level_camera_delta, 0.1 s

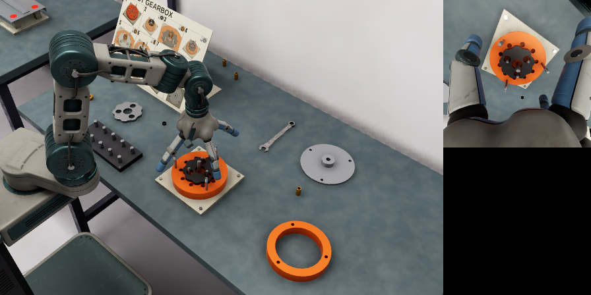R -60 982 923, 0 100 0, -55 0 84, 160, tips 0 -93 158, 123 0 139, 0 93 158, -122 0 139. Base. Camera 1966, 0 72 69, 100 0 0

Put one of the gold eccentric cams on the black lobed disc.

R497500503500503500494t500509500i502500499m500491500r499500499
